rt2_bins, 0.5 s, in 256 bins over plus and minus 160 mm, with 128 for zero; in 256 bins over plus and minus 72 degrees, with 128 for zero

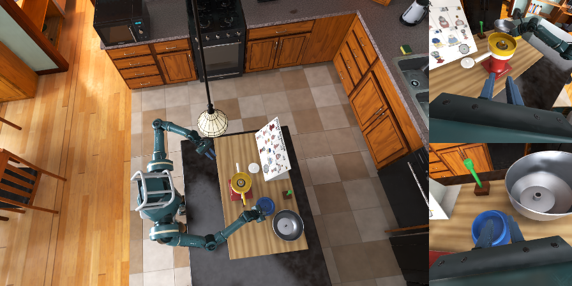R 734 -154 1051, 73 14 -67, 19 -98 0, 30. L 419 248 1246, 54 -63 -56, -76 -65 0, 24. Base. Camera 446 -385 2900, 0 41 -91, 99 -15 -7

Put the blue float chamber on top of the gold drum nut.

0 131 128 117 128 128 127 191 128 128 128 128 128 128 199 128 128 128
